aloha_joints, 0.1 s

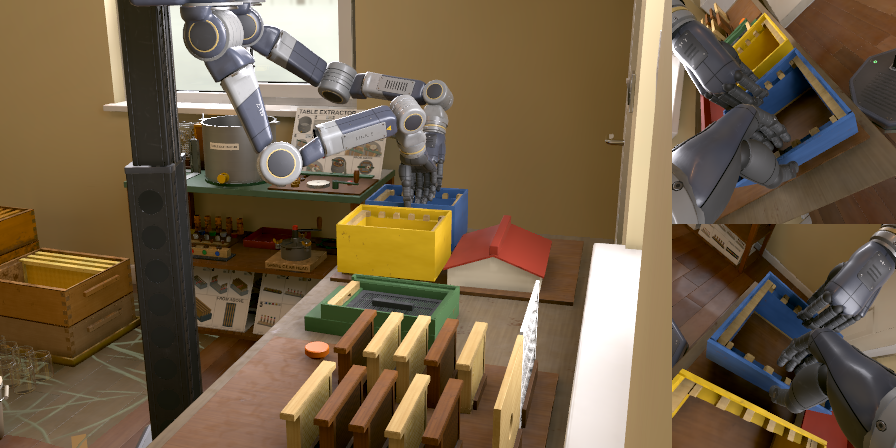R joints 13 30 -28 77 37 -87 -55, 501 -86 125, -4 -14 -99, 31 94 -14, 30, tips 15 24 124, 21 69 125, 4 69 125, -13 70 122, -27 71 109. L joints 13 59 -66 45 82 -80 -85, 544 58 124, 4 13 -99, 31 94 14, 29, tips 15 -25 124, 21 -69 125, 4 -69 125, -12 -70 122, -27 -71 109. Torso joints 727. Base. Camera 387 -1881 605, -3 96 -28, 100 3 -2
[0.233, 1.037, -1.155, 0.792, 1.423, -1.392, -1.478, 0.30, 0.015, -0.025, 0.124, 0.021, -0.069, 0.125, 0.004, -0.069, 0.125, -0.012, -0.070, 0.122, -0.027, -0.071, 0.109, 0.219, 0.523, -0.483, 1.342, 0.653, -1.515, -0.954, 0.31, 0.015, 0.024, 0.124, 0.021, 0.069, 0.125, 0.004, 0.069, 0.125, -0.013, 0.070, 0.122, -0.027, 0.071, 0.109, 0.727, 0.000, 0.000, 0.000]

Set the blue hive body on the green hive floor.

[0.222, 1.020, -1.153, 0.769, 1.416, -1.372, -1.499, 0.30, 0.015, -0.025, 0.125, 0.021, -0.069, 0.125, 0.004, -0.069, 0.125, -0.012, -0.069, 0.122, -0.027, -0.072, 0.109, 0.218, 0.507, -0.486, 1.321, 0.647, -1.482, -0.971, 0.31, 0.015, 0.024, 0.124, 0.021, 0.069, 0.125, 0.004, 0.069, 0.125, -0.013, 0.069, 0.122, -0.028, 0.071, 0.109, 0.727, 0.000, 0.000, 0.000]
